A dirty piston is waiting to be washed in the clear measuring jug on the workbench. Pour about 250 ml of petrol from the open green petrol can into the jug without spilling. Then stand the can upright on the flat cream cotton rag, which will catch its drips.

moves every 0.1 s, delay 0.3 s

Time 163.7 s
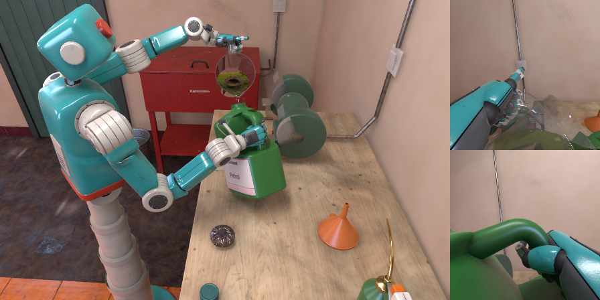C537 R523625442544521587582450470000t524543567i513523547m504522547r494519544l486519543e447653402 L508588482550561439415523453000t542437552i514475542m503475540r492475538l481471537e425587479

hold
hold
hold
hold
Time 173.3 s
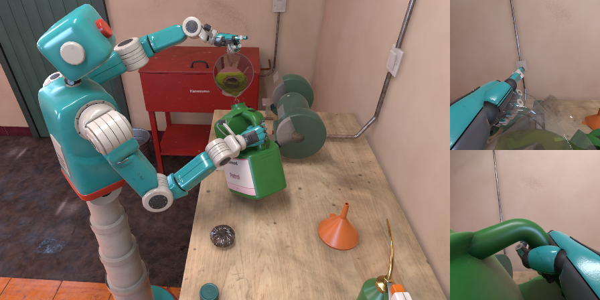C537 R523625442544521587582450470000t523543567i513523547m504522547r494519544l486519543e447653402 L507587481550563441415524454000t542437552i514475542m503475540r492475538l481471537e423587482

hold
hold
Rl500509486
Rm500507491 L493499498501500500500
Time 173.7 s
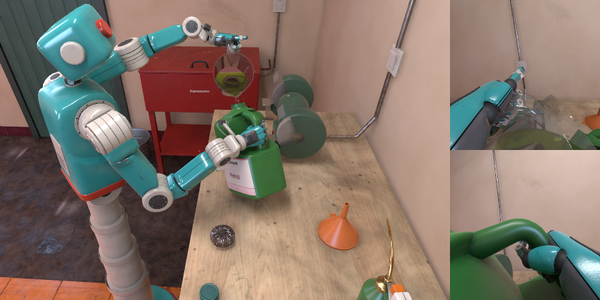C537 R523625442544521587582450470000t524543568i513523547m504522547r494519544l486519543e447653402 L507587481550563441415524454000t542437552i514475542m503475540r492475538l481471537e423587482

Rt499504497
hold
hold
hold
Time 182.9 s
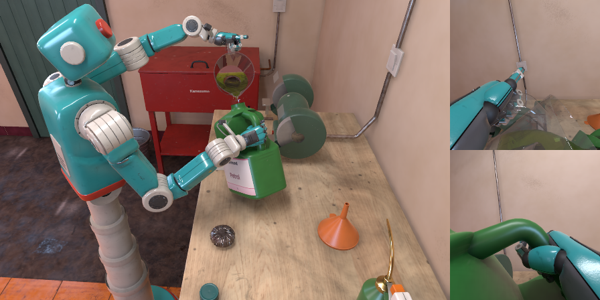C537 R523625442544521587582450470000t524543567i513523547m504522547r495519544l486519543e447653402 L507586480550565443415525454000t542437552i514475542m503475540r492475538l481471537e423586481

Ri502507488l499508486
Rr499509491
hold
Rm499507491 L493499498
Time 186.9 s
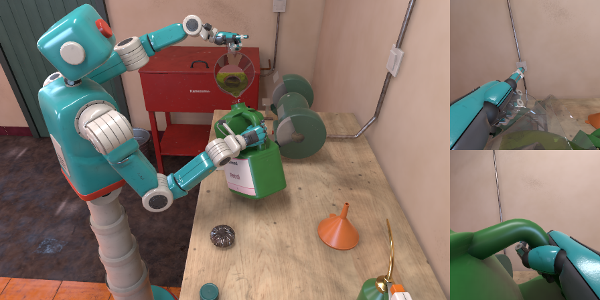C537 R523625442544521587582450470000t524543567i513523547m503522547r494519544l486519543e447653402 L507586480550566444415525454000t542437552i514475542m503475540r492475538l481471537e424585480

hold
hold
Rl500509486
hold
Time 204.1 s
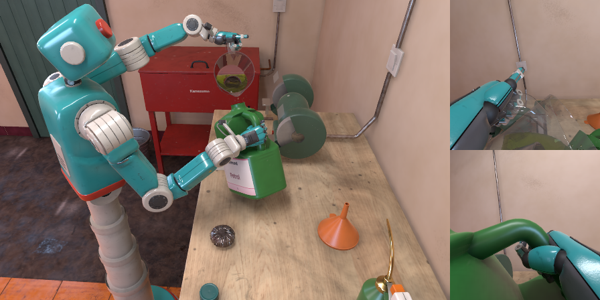C537 R523626442544521587582450470000t524543567i513523547m504522547r494519544l486519543e447653402 L507586481550565442415524454000t542437552i514475542m503475540r492475538l481471537e424586480

L492503502495500499500
L492504502495500499500
L492504502495500500500
L492504502495500500500
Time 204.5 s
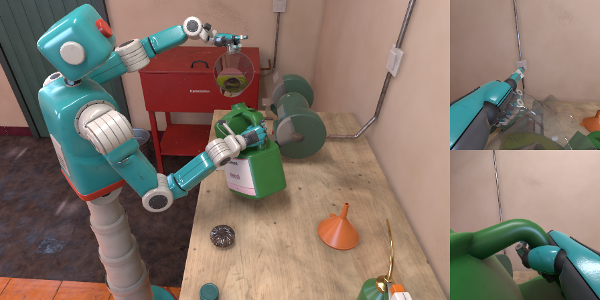C537 R523625442544521587582450470000t524543567i513523547m503522547r494519544l486519543e447653402 L507588482550560437415522452000t542437552i514475542m503475540r492475538l481471537e424587481

Rm501507489 L493503501495500499500
L493503500495500499500
L492503500495500500500
L492503501496499500500
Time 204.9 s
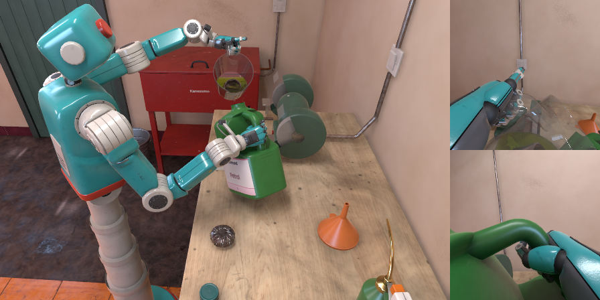C537 R523625442544521587582450470000t524543567i513523547m503522547r494519544l486519543e447653402 L507589484551554433415519451000t542437552i514475542m503475540r492475538l481471537e424589483

Rm500507490 L492503500497499500500
L492503500497500500500
L492502500497500499500
Rl499508486 L493501499497500499500
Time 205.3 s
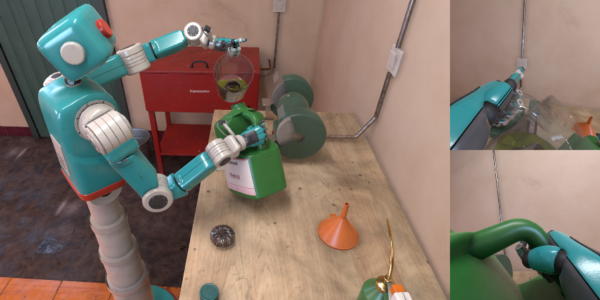C537 R523626442544521587582450470000t524543567i513523547m504522547r494519544l486519543e447653402 L507591485551549430415516449000t542437552i514475542m503475540r492475538l481471537e423591484

L493501499498500500500
hold
hold
hold
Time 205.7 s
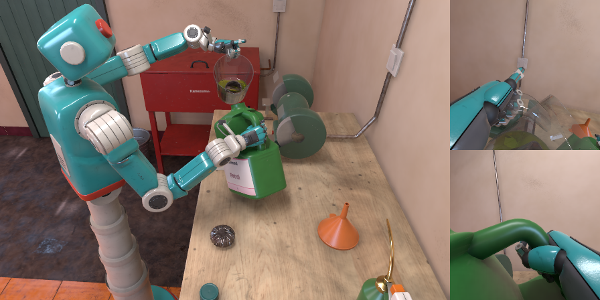C537 R523625442544521587582450470000t524543567i513523547m504522547r494519544l486519543e447653402 L507592486552546428415515449000t542437552i514475542m503475540r492475538l481471537e423592485

hold
hold
hold
hold
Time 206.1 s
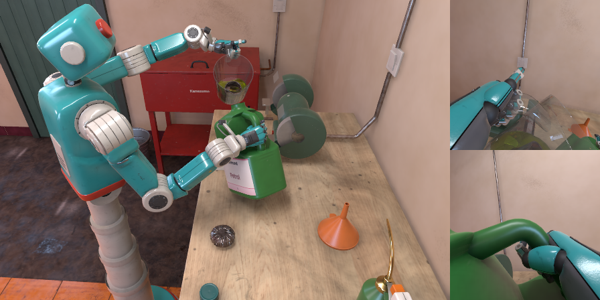C537 R523626442544521587582450470000t524543567i513523547m504522547r494519544l486519543e447653402 L507592486552546427415514449000t542437552i514475542m503475540r492475538l481471537e423592485

hold
Rt498504498 L493500498499500500500
hold
L493499497500500500500
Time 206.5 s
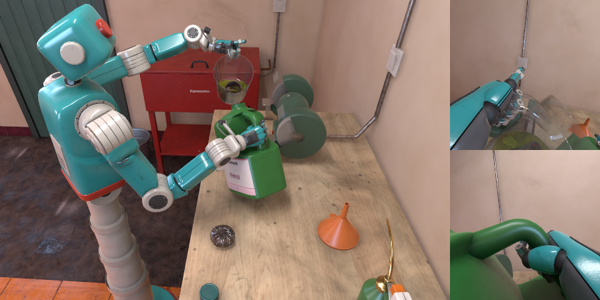C537 R523626442544521587582450470000t524543567i513523547m504522547r494519544l486519543e447653402 L507592486552546427415514449000t542437552i514475542m503475540r492475538l481471537e423592485

hold
Rl500509486
hold
hold
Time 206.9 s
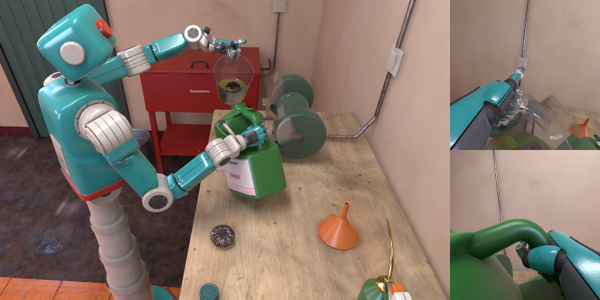C537 R523626442544521587582450470000t524543567i513523547m504522547r494519544l486519543e447653402 L507592486552545427415514449000t542437552i514475542m503475540r492475538l481471537e423593484

hold
hold
hold
hold
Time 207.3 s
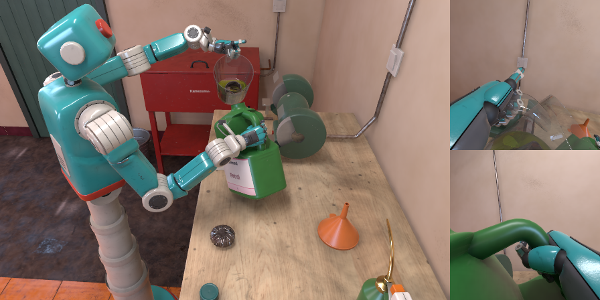C537 R523626442544521587582450470000t524543567i513523547m504522547r494519544l486519543e447653402 L507592486552545427415514449000t542437552i514475542m503475540r492475538l481471537e423592484

hold
hold
hold
hold
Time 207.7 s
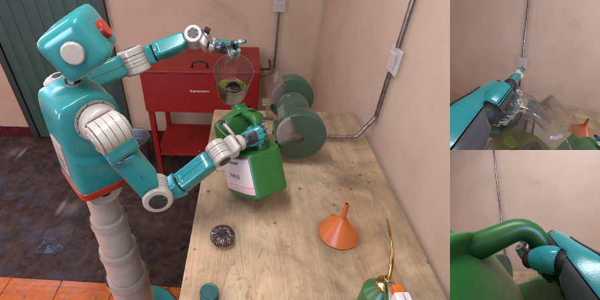C537 R523626442544521587582450470000t524543567i513523547m504522547r494519544l486519543e447653402 L507592486552545427415514449000t542437552i514475542m503475540r492475538l481471537e423592484

hold
hold
Rt499504498l499508486
hold
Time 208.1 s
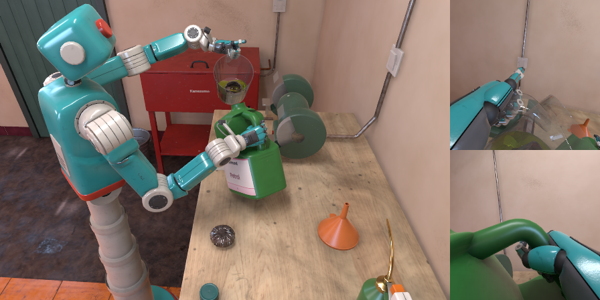C537 R523626442544521587582450470000t524543567i513523547m504522547r494519544l486519543e447653402 L507592486552545427415514449000t542437552i514475542m503475540r492475538l481471537e423593484

Rm500507491
Rt499504497
hold
hold
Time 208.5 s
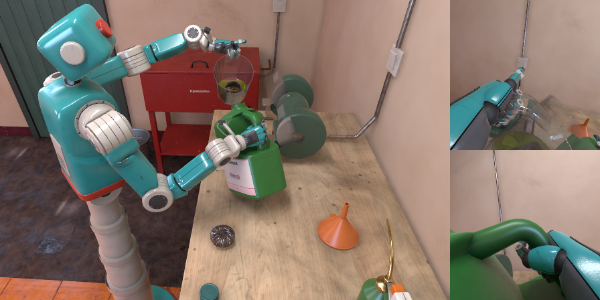C537 R523625442544521587582450470000t524543568i513523547m504522547r494519544l486519543e447653402 L507592486552545427415514449000t542437552i514475542m503475540r492475538l481471537e423593484

hold
hold
Rm500507490
hold
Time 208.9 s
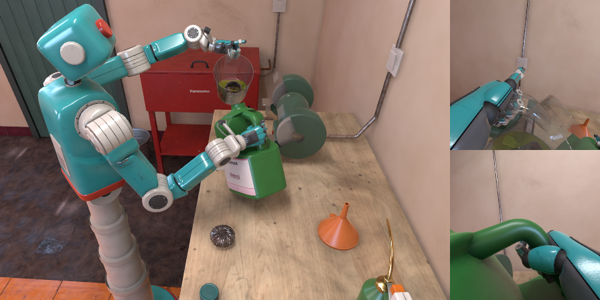C537 R523626442544521587582450470000t524543567i513523547m504522547r494519544l486519543e447653402 L507592486552545427415514449000t542437552i514475542m503475540r492475538l481471537e423593484

hold
hold
hold
hold
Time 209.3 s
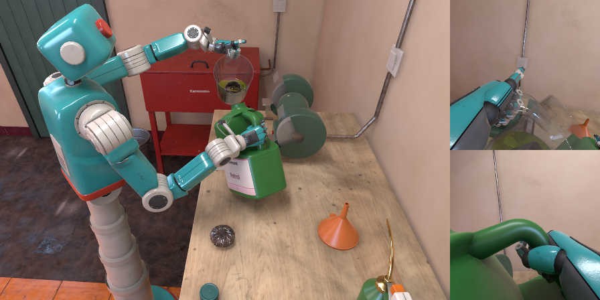C537 R523625442544521587582450470000t524543567i513523547m504522547r494519544l486519543e447653402 L507592486552545427415514449000t542437552i514475542m503475540r492475538l481471537e423593484

Rt498504498l500509486
hold
hold
hold
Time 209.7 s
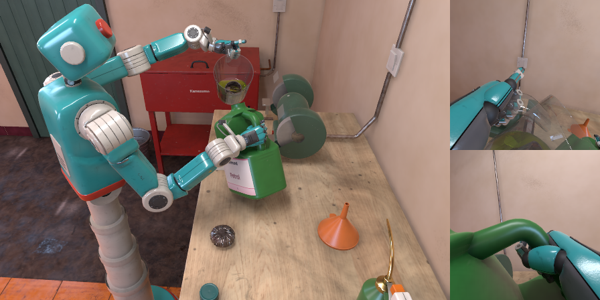C537 R523626442544521587582450470000t524543567i513523547m504522547r494519544l486519543e447653402 L507592486552545427415514449000t542437552i514475542m503475540r492475538l481471537e423593484

hold
hold
hold
hold
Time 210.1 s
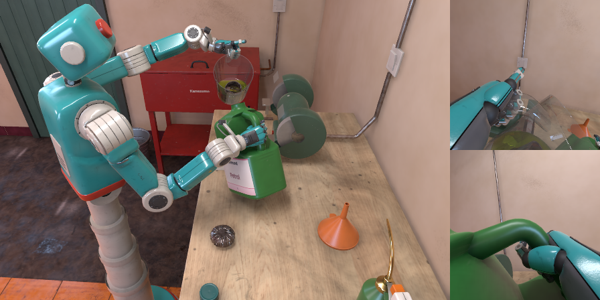C537 R523626442544521587582450470000t524543567i513523547m504522547r494519544l486519543e447653402 L507592486552545427415514449000t542437552i514475542m503475540r492475538l481471537e423592484

hold
hold
hold
hold
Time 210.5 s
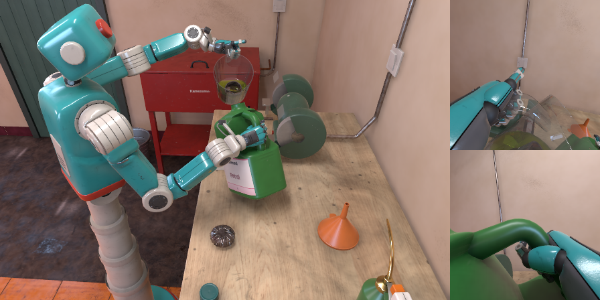C537 R523626442544521587582450470000t524543567i513523547m504522547r494519544l486519543e447653402 L507592486552545427415514449000t542437552i514475542m503475540r492475538l481471537e423593484

hold
Rl499508486
hold
hold
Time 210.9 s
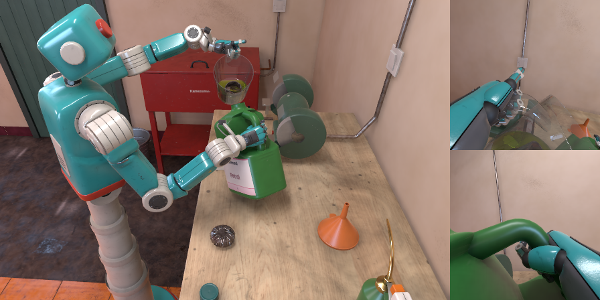C537 R523626442544521587582450470000t524543567i513523547m504522547r494519544l486519543e447653402 L507592486552545427415514449000t542437552i514475542m503475540r492475538l481471537e423593484

hold
hold
hold
hold
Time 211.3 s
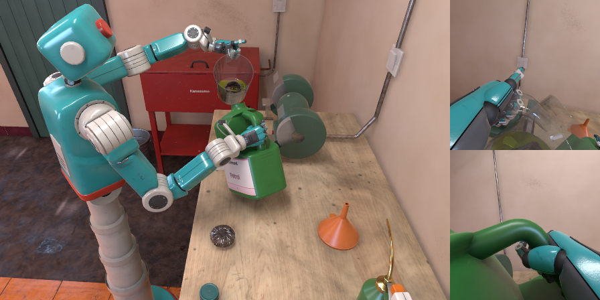C537 R523626442544521587582450470000t524543567i513523547m504522547r494519544l486519543e447653402 L507592486552545427415514449000t542437552i514475542m503475540r492475538l481471537e423592484

hold
hold
hold
hold
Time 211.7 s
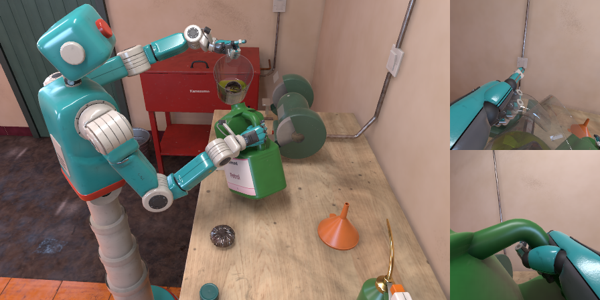C537 R523626442544521587582450470000t524543567i513523547m504522547r494519544l486519543e447653402 L507592486552545427415514449000t542437552i514475542m503475540r492475538l481471537e423593484

hold
hold
hold
Rl500509486
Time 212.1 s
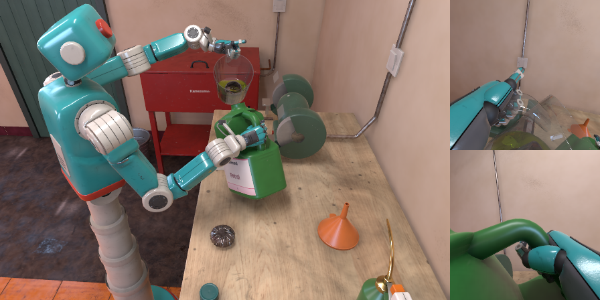C537 R523626442544521587582450470000t524543567i513523547m504522547r494519544l486519543e447653402 L507592486552545427415514449000t542437552i514475542m503475540r492475538l481471537e423593484

R500498498 L491500499499500500500
R504497494 L488502501498499500500
R509496489e515494486 L485504504496499501500e488505517
R513496485500499501500m500507489e519491480 L482506506494499501500e486506518
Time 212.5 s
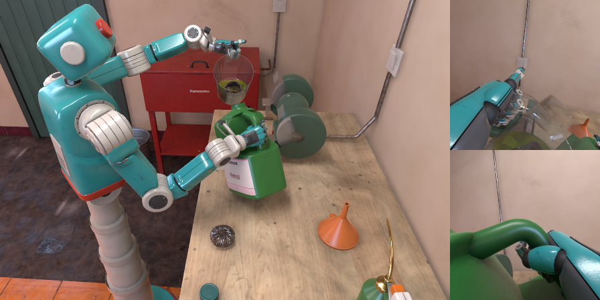C537 R523626442544521587582450470000t524543567i513523547m504522547r494519544l486519543e447653402 L507592486552545427415514449000t542437552i514475542m503475540r492475538l481471537e423592484

R518495480e521489479 L480507508492499501500e485508518
R521494477501499501500 L478508510490498501500
R523494476 L477511508489498501500
R523495476500499501500t499504497 L477515504489499500500
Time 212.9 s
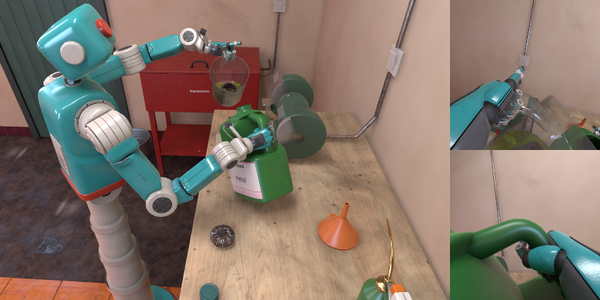C537 R528625437543521588582451471000t524543567i513523547m504522547r494519544l486519543e452652396 L503594488552540425416510447000t542437552i514475542m503475540r492475538l481471537e418595492

R522495477500499501500 L480520496488500500500
R523495476e522470478 L482525486488500499500
R522495475500501502500e519479495 L484528479489501499500
R519495478l499508486e515489511 L485529478489501499500
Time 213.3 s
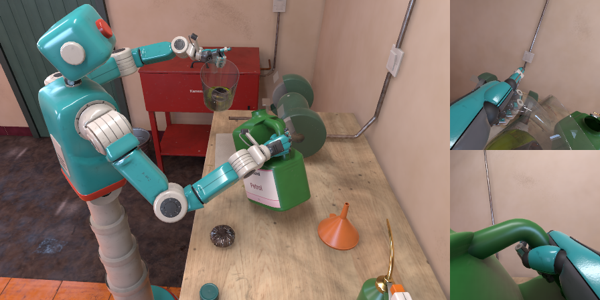C537 R539624427542519589583451472000t524543567i513523547m504522547r494519544l486519543e460645385 L495600491554528420417500444000t542437552i514475542m503475540r492475538l481471537e409600501

R514495484501499501500e513493516 L486530479489501498500
R509496490e512492513 L485529479489501498500
R504497494t499503498m501507490e509493508 L488529477489501499500
Re506495504 L492527474491502499500
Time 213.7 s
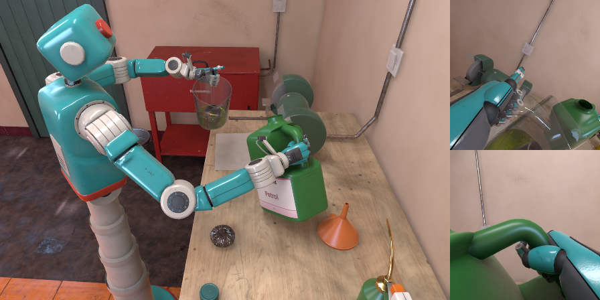C537 R548623418542519589583452471000t524543567i513523547m504522547r494519544l486519543e467637380 L490612483554513417417493445000t542437552i514475542m503475540r492475538l481471537e402608504

L497526472493502499500
Rm500507490r499509492 L501525471495502500500
L503524471495502500500
L504524471495502500500
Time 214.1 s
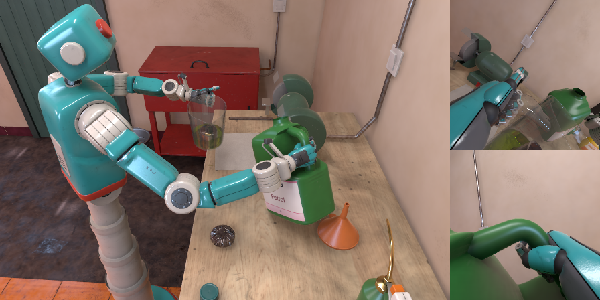C537 R551622416541518589583452471000t524543567i513523547m504522547r494519544l486519543e469635383 L486624473552500415415487448000t542437552i514475542m503475540r492475538l481471536e399619503

L504524471496502499500
R497497500500500501500 L503523471496502499500
Rr499508491 L503523472495502500500
Ri501508489 L503522472495502500500
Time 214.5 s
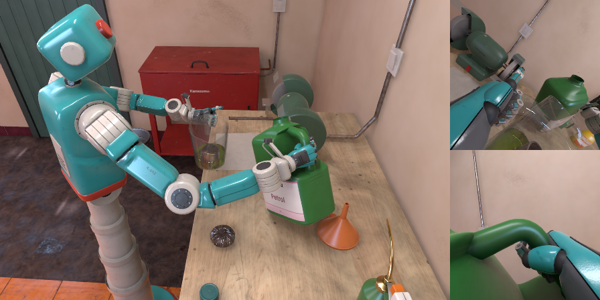C537 R551622416542519589583452471000t524543567i513523547m504522547r494520545l486519543e469635383 L489635461550494413414485452000t542437552i514475542m503475540r492475538l481471536e402631495

L503520474496502500500
Rt498504498 L502518477497502500500
L501517480497501500500e510504472
L501516481e511501475
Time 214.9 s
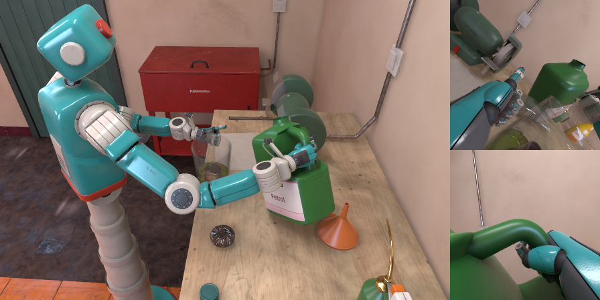C537 R551622416542518589583452471000t524543567i513523547m504522547r494520544l486519543e469635383 L491646449547489412412483455000t542437552i514475542m503475540r492475538l481471536e405643480

L501514482498501500500e512499478
L500512485e512497481
Rm499507491l500509485 L499510490498500500500e511495486
L498508495e510494490
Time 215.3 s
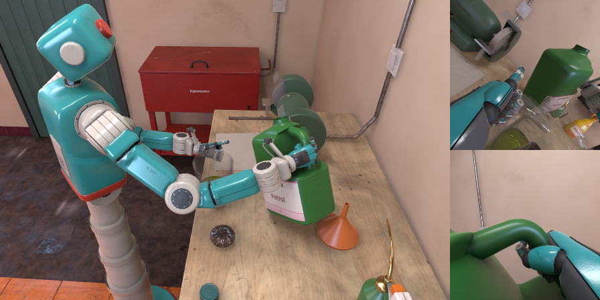C537 R551622416542518589583452471000t524543567i513523547m504522547r494520544l486519543e469635383 L493654441546487412412482457000t542437552i514475542m503475540r492475538l481471536e407647468

Rt498503498i502507488r500508491 L498507498e510494493
L497506499499501501500e510494494
L497504499e509495495
Le507496497
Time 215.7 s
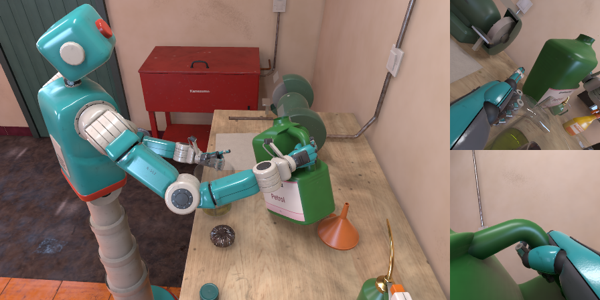C537 R551622416542518589583452471000t524543567i513523547m503522547r494520544l486519543e469635383 L494659437545485412411482458000t542437552i514475542m503475540r492475538l481471536e410646462

Rm501507490
hold
Rr499508490
Rt499504498 L497500500500499499500m500498496r500498497
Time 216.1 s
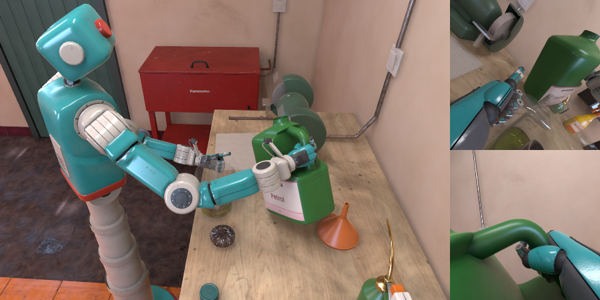C537 R551622416542518589583452471000t523543567i513523547m503522547r494519544l486519543e469635383 L494661437544485412411480459000t542437552i514475542m503475540r492475538l481471537e412645461

L496501500i500498505m500499506r500499505l500500504
Rl499508486 L496501501i500489519m500491522r500492522l500494517
Rr499509491 L497501505i501476526m500476531r499477530l499486521
Ri501507488 L499498511i501476520m500472525r498476524
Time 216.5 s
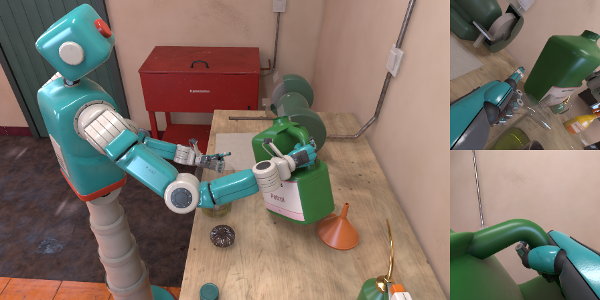C537 R551622416542518589583452471000t524543567i513523547m504522547r494519544l486519543e469635384 L494661437545485412411481458000t543437552i514475542m503475540r492475538l481471537e412645461

L498496519i501484508m500480511l499491507
L495495525i501492502m500490503r500491502l499494503
L487490528505498498500i500496501m500496501e488504524
L479486528510497495500e475510531
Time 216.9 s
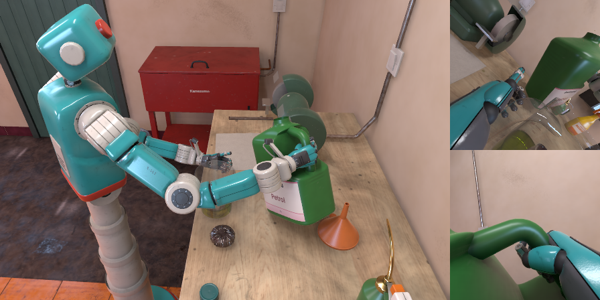C537 R551622415542518589583452471000t524543567i513523547m504522547r494519544l486519543e469635384 L495662440545485412411481458000t542437553i515452568m503451572r491454569l480459558e413644461

L474484524512496494500
L475484521512496495500m500499500
L480487515510497496500
Rl500509486 L486491510507498497500
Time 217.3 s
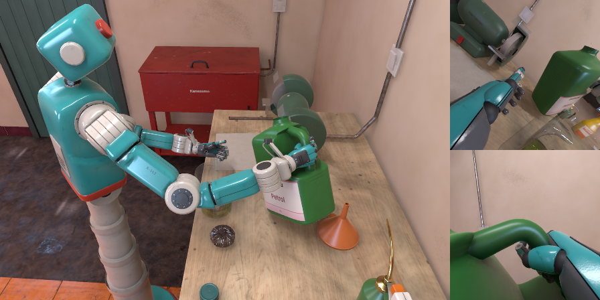C537 R551622416541518589583452471000t524543567i513523547m504522547r494519544l486519543e469635383 L490658451547491412412489454000t542437553i515447569m503445573r491448569l479455560e407646471

Rm499507490 L492495505503499498500
L496497502501500499500
hold
Rm500507490
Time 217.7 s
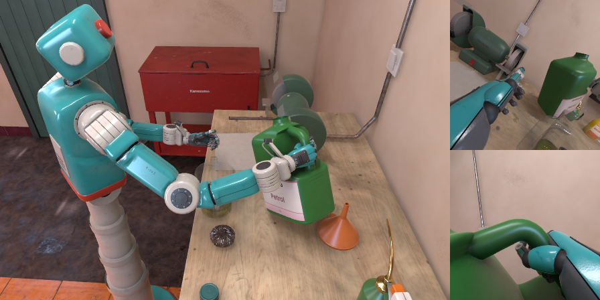C537 R551622416542518589583452471000t524543567i513523547m504522547r494519544l486519543e469635383 L483654457551500414414499449000t542437553i515447569m503444573r491448569l479455560e397648480

hold
R495497501501500501500t498503498 L496498503500499500500
R493495502502499500500 L494498509500497500500
R491493503504499499500 L491497518500495500500
